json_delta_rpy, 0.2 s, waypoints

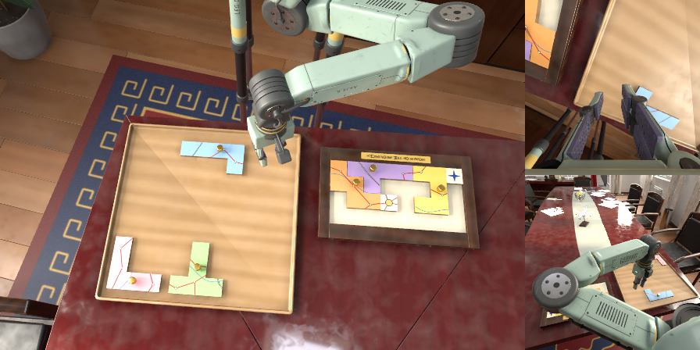R 540 -41 110, 1 1 -100, 38 -93 0, 30. Base. Camera 958 -45 1050, -36 -1 -93, -3 100 0

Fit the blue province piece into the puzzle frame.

{"arm": {"position": {"x": -32.0, "y": -96.7, "z": -11.3}, "rotation": {"roll": -0.4, "pitch": 0.3, "yaw": 3.0}}, "base": {"forward": -0.1, "left": 0.1, "turn_left": 0.0}}
